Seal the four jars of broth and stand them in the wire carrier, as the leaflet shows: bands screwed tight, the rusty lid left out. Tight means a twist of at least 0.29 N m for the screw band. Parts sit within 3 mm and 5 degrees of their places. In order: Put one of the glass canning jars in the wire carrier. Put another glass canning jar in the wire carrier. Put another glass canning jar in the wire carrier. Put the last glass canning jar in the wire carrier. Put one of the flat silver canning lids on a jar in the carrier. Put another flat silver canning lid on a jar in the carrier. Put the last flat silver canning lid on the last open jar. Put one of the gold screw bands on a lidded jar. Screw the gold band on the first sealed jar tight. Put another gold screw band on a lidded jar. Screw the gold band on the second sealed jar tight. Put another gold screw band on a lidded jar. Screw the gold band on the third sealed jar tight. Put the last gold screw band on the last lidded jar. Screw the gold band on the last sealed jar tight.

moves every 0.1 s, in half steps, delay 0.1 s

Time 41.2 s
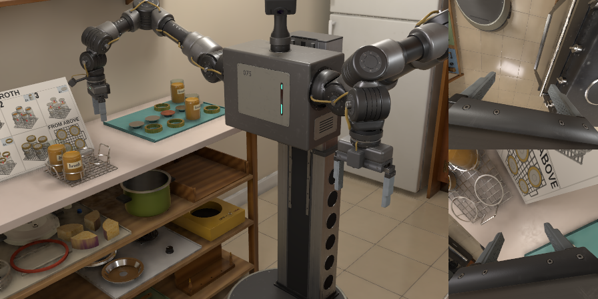C523 R377665731500600499453501588084e425575766 L573644520500600500571500429110e624560552

R528498615
R520498576e538458506
R508498531e514438469
R501498504e499428443
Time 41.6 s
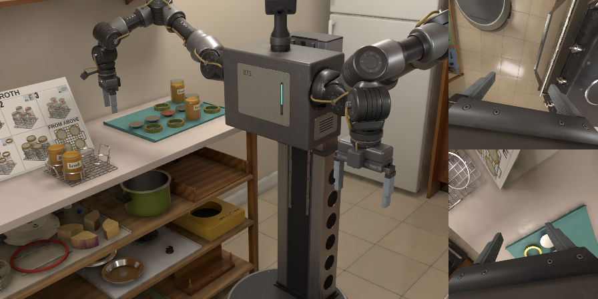C523 R382665752500600499453501588088e436572775 L573644520500600500571500429110e624560552

R499498496502500500503e494436440
Re491442437
Re490448433
R500500502498500500495e487454429
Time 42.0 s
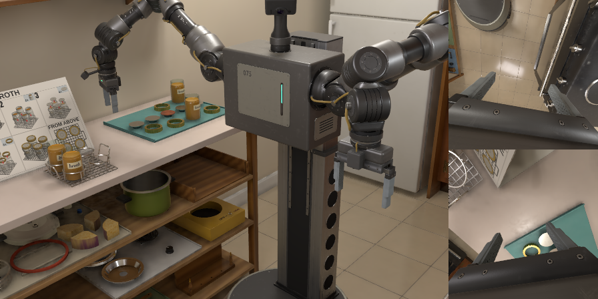C523 R382665752500600501453500588091e435559763 L573644519500600500571500429110e624560552

Re485460429
Re481468428
Re478474425
Re476482423
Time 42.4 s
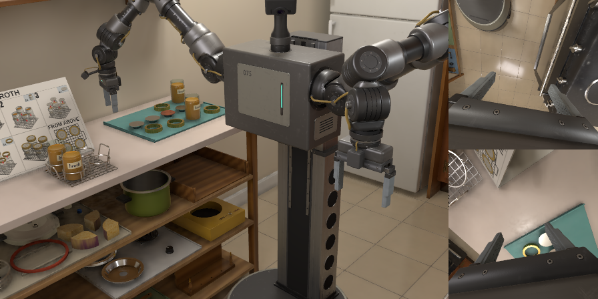C523 R382665752500600500453500588086e431551748 L573644520500600500571500429110e624560552

Re474490424
Re472498424
Re471504426
R508498529e479508459
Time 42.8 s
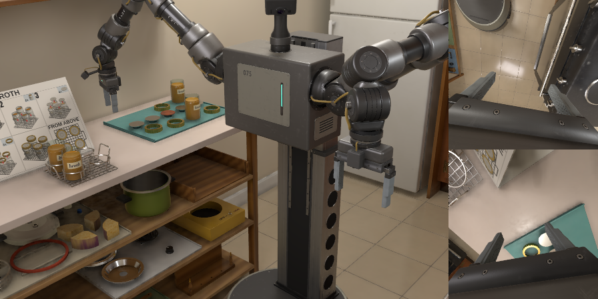C523 R382665752500600500453500588086e426548733 L573644520500600500571500429110e624560552

R523498571e497508513
R538500605
R547502617
R552502614
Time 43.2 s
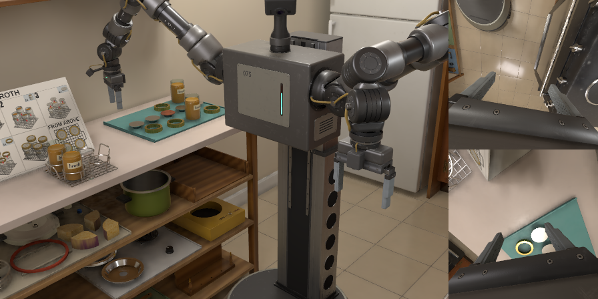C523 R386664763500600500453500588086e424550732 L572644519500600500571500429110e624560552

R559502606
R569500596
R579498588e521502545
R593500577
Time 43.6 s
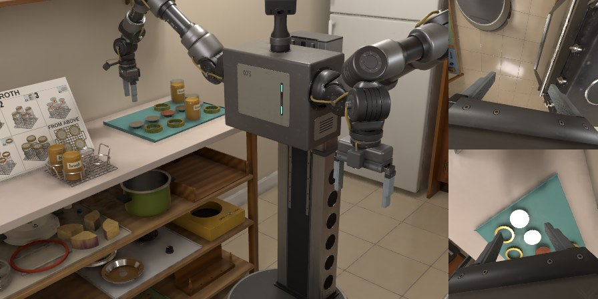C523 R398665785500600499453501588086e429551745 L573644520500600500571500429110e624560552

R603500563
R612500546
R617500533
R619500522
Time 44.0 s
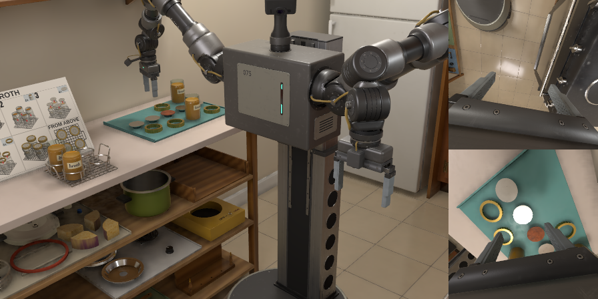C523 R418665798500600499453500588086e435550753 L573644520500600500571500429110e624560552

R622502516
R620502510
R615502505
R598502500
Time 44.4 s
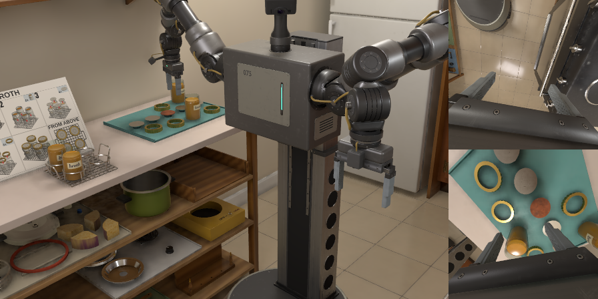C523 R442665802499600500453500588086e442548758 L573644520500600500571500429110e624560552

R573502499
R543500499e507502507
R516500501
hold
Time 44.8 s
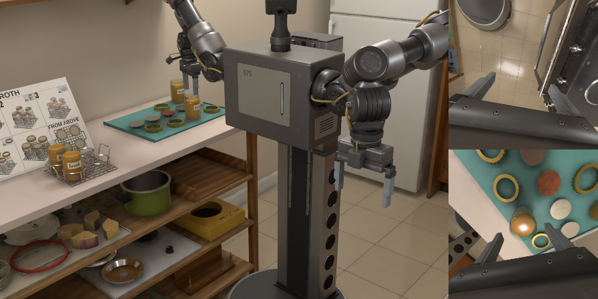C523 R458665802499600500453500588086e447547761 L573644520500600500571500429110e624560552

hold
hold
R500514500
R500528500
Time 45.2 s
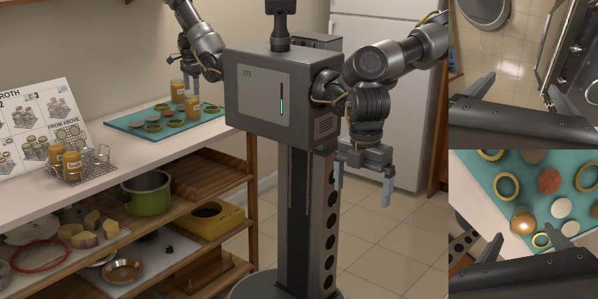C523 R458665802500600500453500588086e447547761 L573644520500600500571500429110e624560552

R498544500
R498550502
R498552502
R498550502
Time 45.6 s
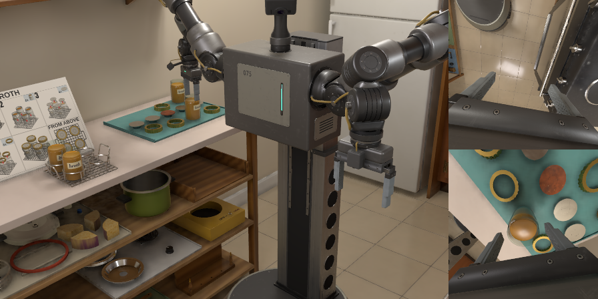C523 R458673802500600500453500588086e445552766 L573644520500600500571500429110e624560552

R498544500
R500536500
R500520500
R500506500
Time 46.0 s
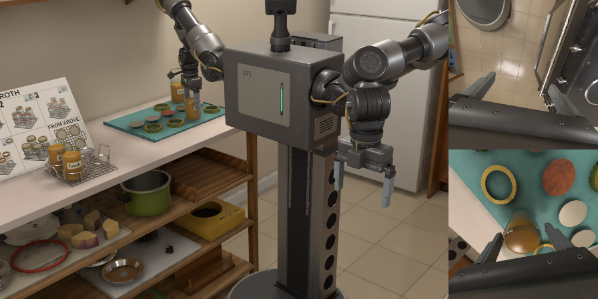C523 R457682802500600499453501588086e444559771 L573644520500600500571500429110e624560552

hold
R502500498500500500469
hold
hold
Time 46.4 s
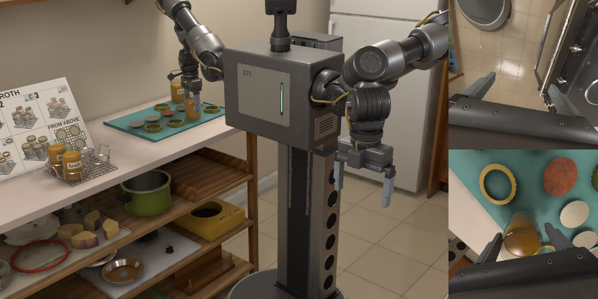C523 R458683802500600500453500588085e444559771 L573644520500600500571500429110e624560552

hold
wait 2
R500498500
R500486500
R500470500
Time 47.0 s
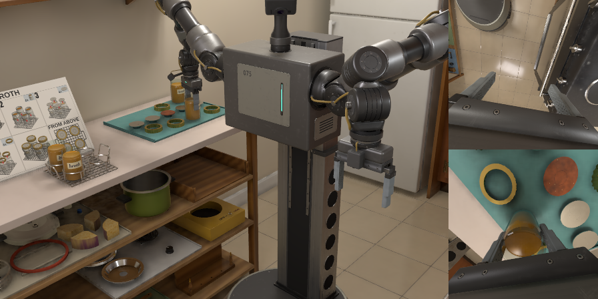C523 R458683802500600500453500588067e444559771 L573644520500600500571500429110e624560552

R500448500
R500434500
R500440500
R500456500
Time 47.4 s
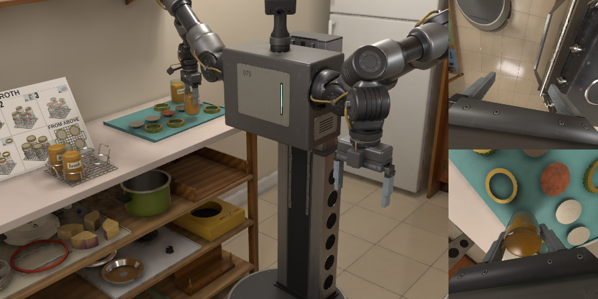C523 R457675802500600500453500588067e445553767 L573644520500600500571500429110e624560552

R500478500
hold
hold
hold
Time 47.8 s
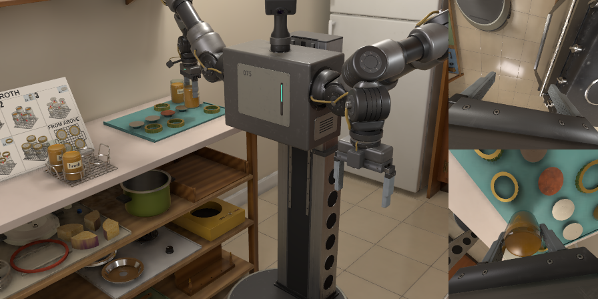C523 R457669802500600500453500588067e446549763 L573644520500600500571500429110e624560552

hold
R484496491
R466496483
R438494468
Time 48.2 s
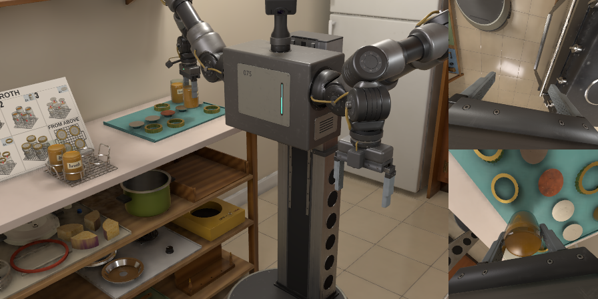C523 R456669801500600500453500588067e446549763 L573644520500600500571500429110e624560552

R418492458
R404490448
R403490444
R404490440
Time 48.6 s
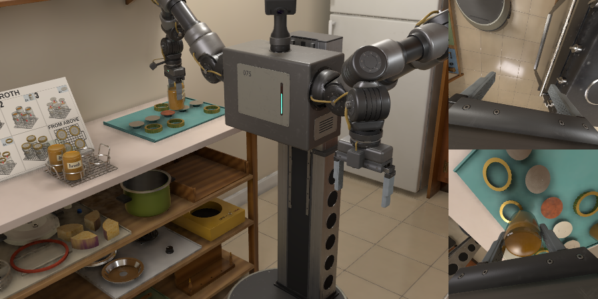C523 R439668793501600500453500588067e440548754 L572644520500600500571500429110e624560552

R406490438e466494442
R408490429500500502500
R413490426
R418490417
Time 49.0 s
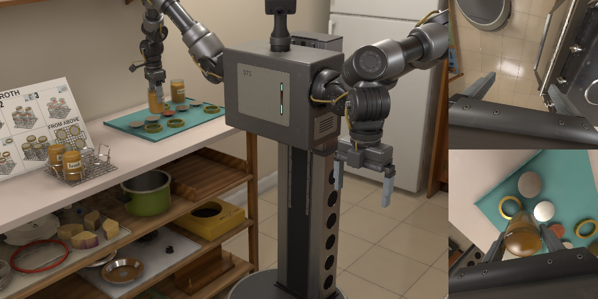C523 R420667780500600500453500588067e433546743 L572644520500600500571500429110e624560552

R425490413
R432494410e502488469
R434494409e520484498
R438492407e520486510
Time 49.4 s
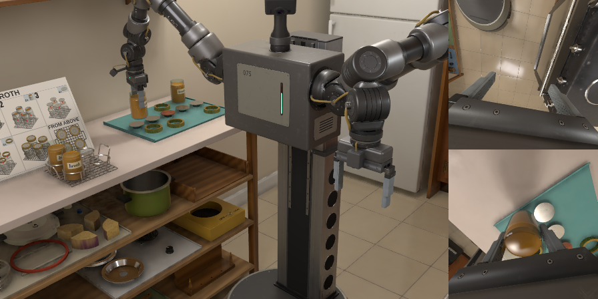C523 R405666762500600500453500588067e430544733 L572644520500600500571500429110e624560552

R440490406e508494500
R443490401e500500498
R442492398e495508507
R445492399e489516515
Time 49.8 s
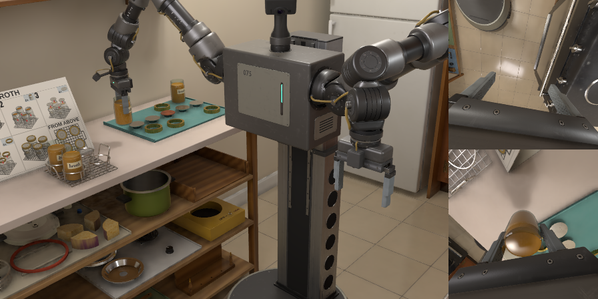C523 R393665743500600500453500588067e432543733 L573644520500600500571500429110e624560552

R445492401498500500500e479524519
R448492405e473530516
R453492410e468534511
R463494428e471532506
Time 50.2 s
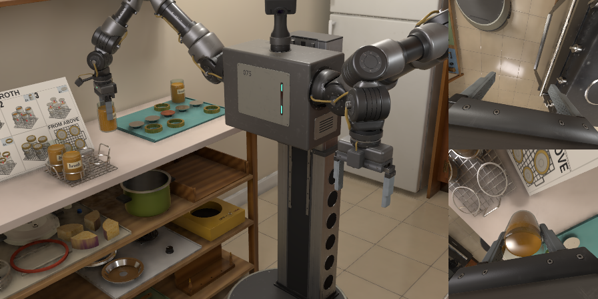C523 R382664724500600500453500588067e428547736 L573644520500600500571500429110e624560552

R475494450e478524504
R489494476e489514504
hold
hold
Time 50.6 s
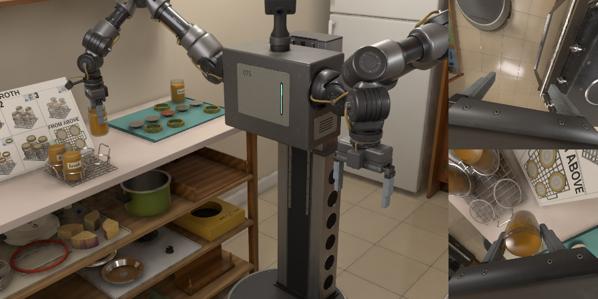C523 R378663715500600500453500588067e424552737 L572644520500600500571500429110e624560552

hold
hold
R489504486e487514497
R478512472e474528493
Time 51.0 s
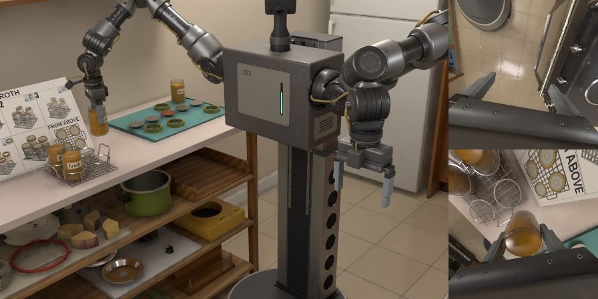C523 R378663715500600500453500588067e424552737 L572644520500600500571500429110e624560552

R464522456e462536475
R457528448
R454532444
R457534450
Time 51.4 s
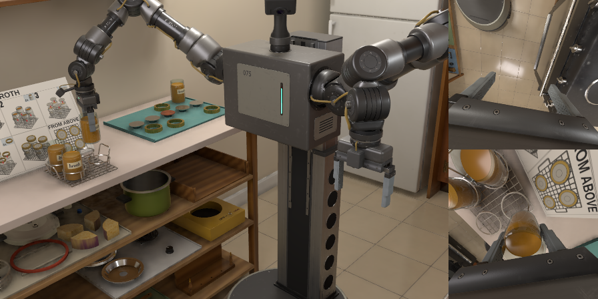C523 R370669706500600500453500588067e417558732 L572644520500600500571500429110e624560552

R470540465
R482546481
R493548493
R498542498
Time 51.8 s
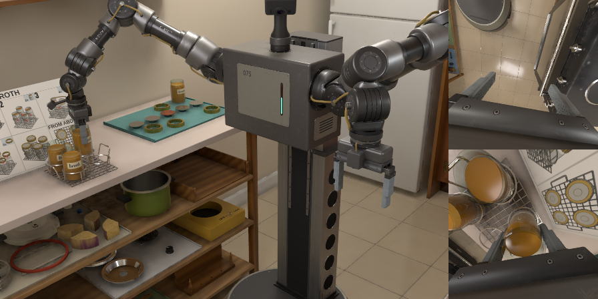C523 R364678700500600500453500588067e410566724 L572644520500600500571500429110e624560552

R502534500
R502522502
R502510500
hold
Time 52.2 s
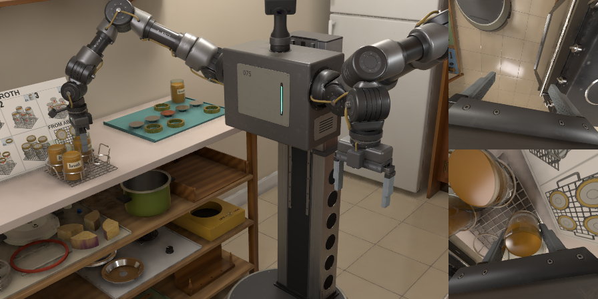C523 R364684700500600500453500588067e407571723 L573644520500600500571500429110e624560552

hold
hold
R500504502500500500514
R500502502500500500513
hold
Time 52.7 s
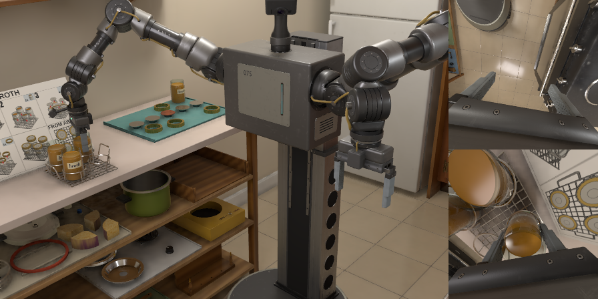C523 R364684700500600500453500588071e407571723 L573644520500600500571500429110e624560552

R500496500
R500478500
R500456500
R500434500
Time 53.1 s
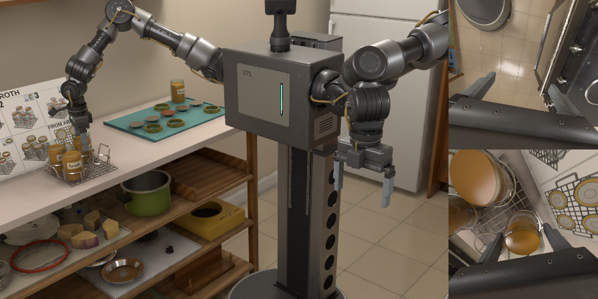C523 R364682700500600500453500588080e407570724 L572644520500600500571500429110e624560552

R501422504e527458513
R508436517e527470531
R518454537e526478546
R530476567
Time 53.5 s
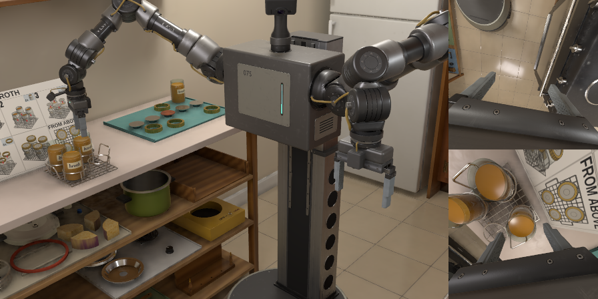C523 R365668702500600500453500588080e413562727 L573644519500600500571500429110e624560552

R539484590500500500505
R546492605
R549492608
R549494610502500500497
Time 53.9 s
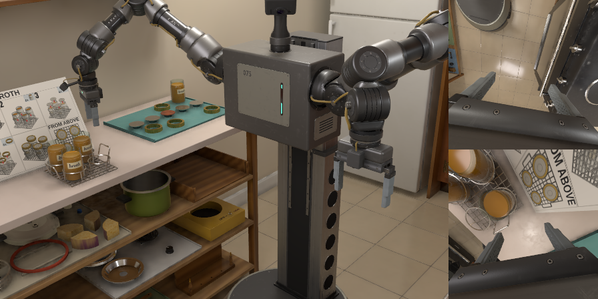C523 R373665720499600499453500588085e420559742 L573644520500600500571500429110e624560552

R549496610
R547498611
R548498613
R549498610
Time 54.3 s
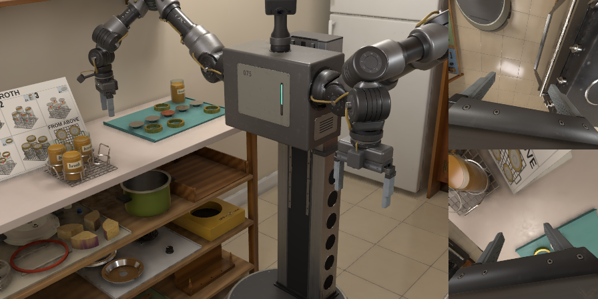C523 R383665742499600500453500588082e431557757 L573644520500600500571500429110e624560552

R551498610502500498503e555486538
R551498610e554486532
R551498610e551488530
R550498612
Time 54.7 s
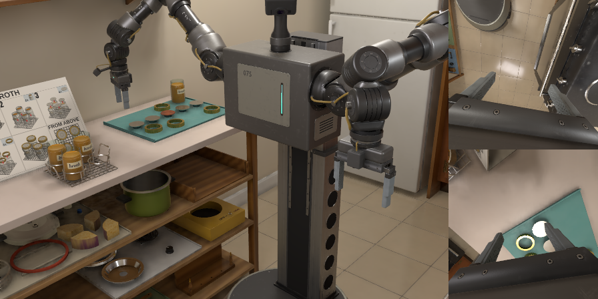C523 R393664764500600500453500588085e443555766 L573644520500600500571500429110e624560552

R550498614
R550500612
R549500610
R549500608
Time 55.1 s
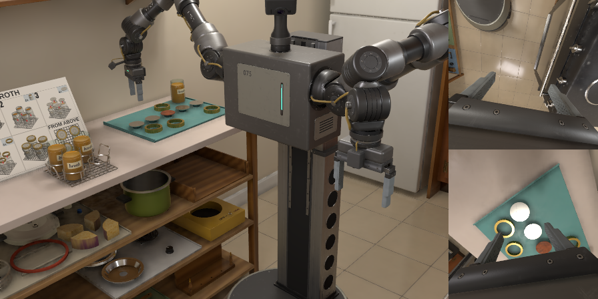C523 R403664787500600500453500588085e452554773 L573644520500600500571500429110e624560552

R549500610
R552500612
R552500612
R550500612
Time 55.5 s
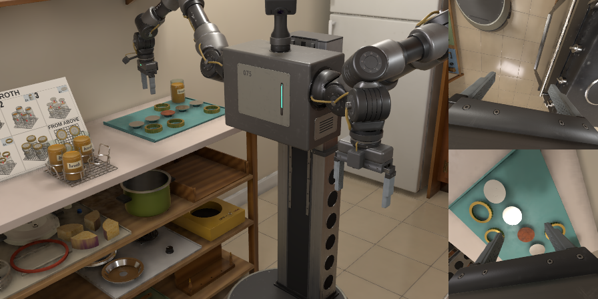C523 R413664809500600500453500588085e458556778 L573644520500600500571500429110e624560552

R548500613
R550500612
R552500612
R549502608
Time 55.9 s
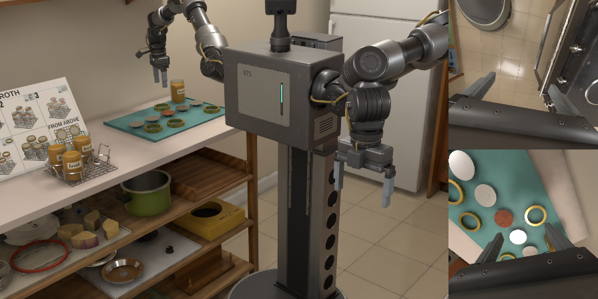C523 R423664831500600500453501588085e461562783 L573644520500600500571500429110e624560552

R547502609
R545504607
R543504601
R535504581
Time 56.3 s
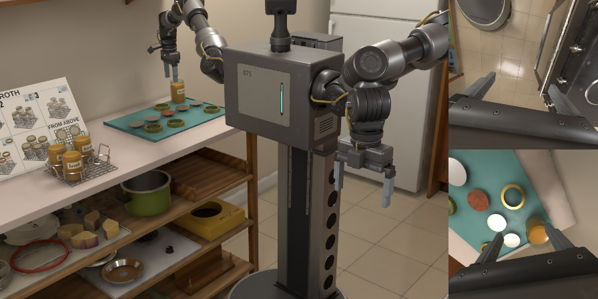C523 R433665853500600500453500588085e461573790 L573644520500600500571500429110e624560552

R523502554
R512500528
hold
hold
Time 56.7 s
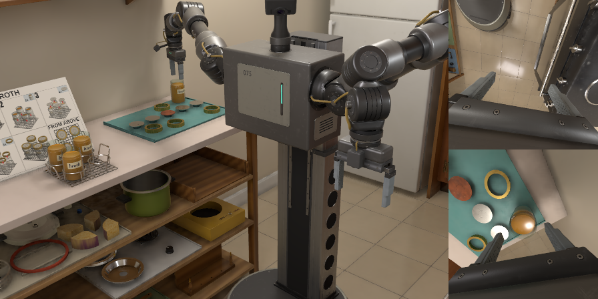C523 R437665862500600500453500588085e461583794 L573644520500600500571500429110e624560552

hold
hold
R502516500
R502532500
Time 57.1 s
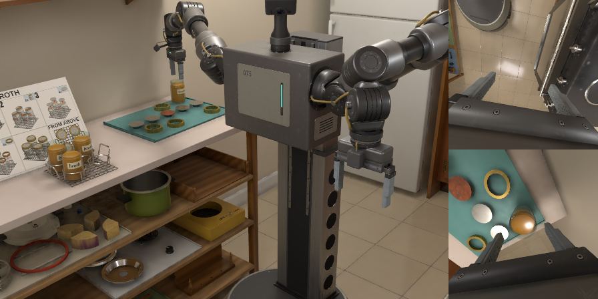C523 R437665862500600500453500588085e461583794 L573644520500600500571500429110e624560552

R500546498
R498552498
R498556498
R500556498
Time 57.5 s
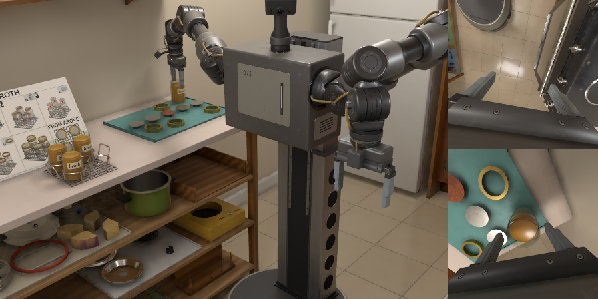C523 R437674862500600500453500588085e461587796 L573644520500600500571500429110e624560552

R500548500
R500538500
R500522500
hold
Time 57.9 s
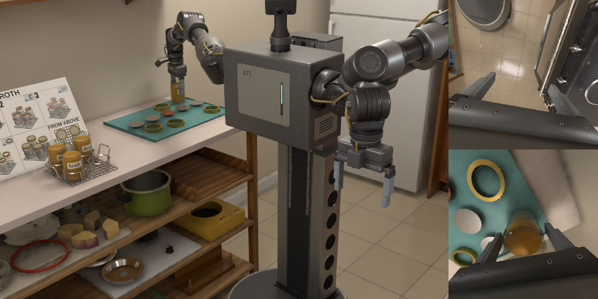C523 R437684862500600500453500588085e461593797 L573644520500600500571500429110e624560552

hold
R502498500500500500470
hold
R500500500
hold
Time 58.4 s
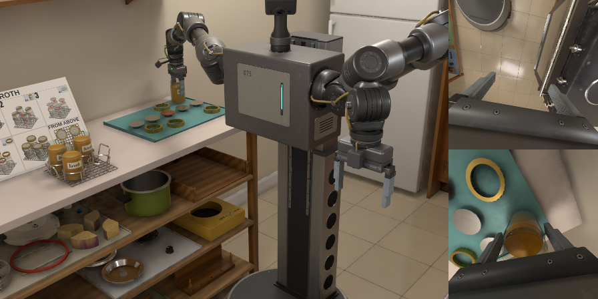C523 R437684862500600500453500588076e461594798 L573644520500600500571500429110e624560552

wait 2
R500498500
R500486500
R500470500
R502448500
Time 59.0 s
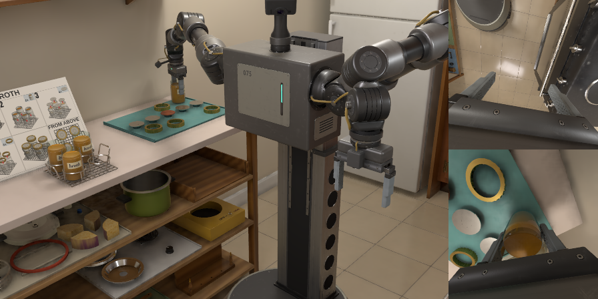C523 R437684862500600500453500588068e461594797 L573644520500600500571500429110e624560552

R502434498
R504438499
R502454502
R500478500
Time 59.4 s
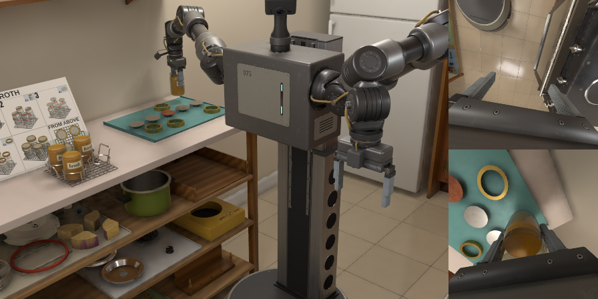C523 R437673862500600500453500588068e461587796 L573644520500600500571500429110e624560552

hold
hold
hold
hold
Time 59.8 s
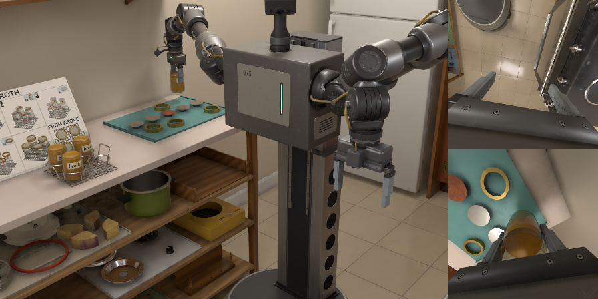C523 R437670862500600500453500588068e461585795 L572644520500600500571500429110e624560552

hold
R496496480
R487496458
R479492427
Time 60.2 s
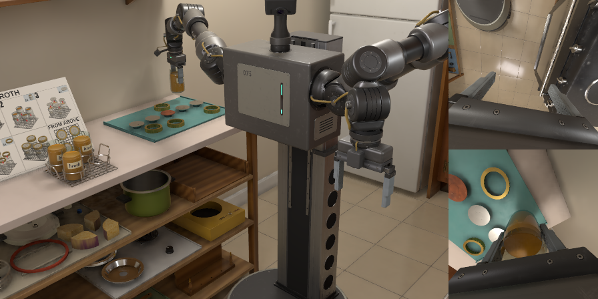C523 R437671861500600500453500588068e461584795 L573644520500600500571500429110e624560552

R474490401e515428472
R468488386e516428470
R466490384e512438469
R464492385e506444468
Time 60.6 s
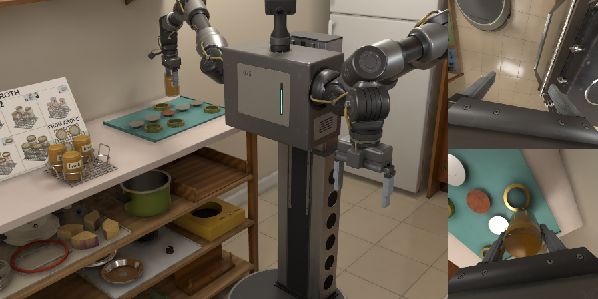C523 R431670844500600501453499588068e464571790 L573644520500600500571500429110e624560552

R464492383e504452471
R464492383e500456471
R466492383e496464472
R468492382e494470473
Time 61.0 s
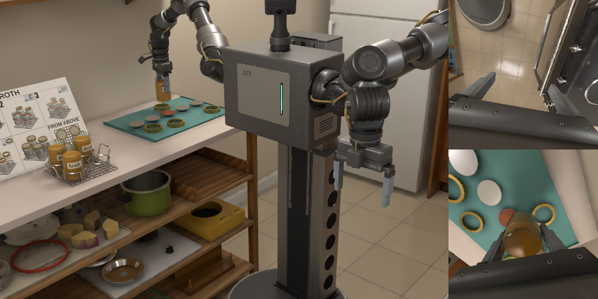C523 R424669821500600501453500588068e464560783 L572644520500600500571500429110e624560552

R468494384e491476475
R466496384e485480477
R466496384e479482478
R466494384e475486477
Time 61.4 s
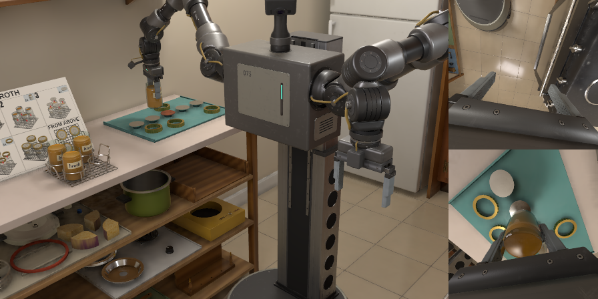C523 R417668797500600501453500588068e462555778 L573644520500600500571500429110e624560552

R466490384e470488475
R466492384e466492474
R466492384e462494473
R466494383e455498470
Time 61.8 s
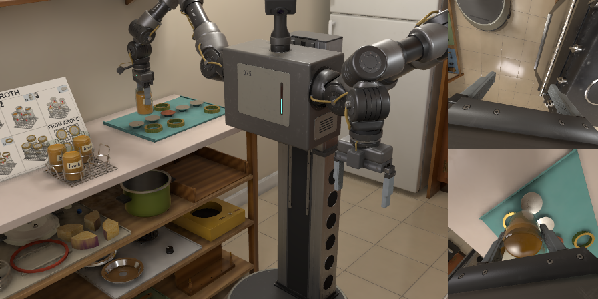C523 R410667774501600501453500588068e456552773 L573644520500600500571500429110e624560552

R464494383e450500467
R464494387e448502466
R464492387e447504460
R468492384e444504454
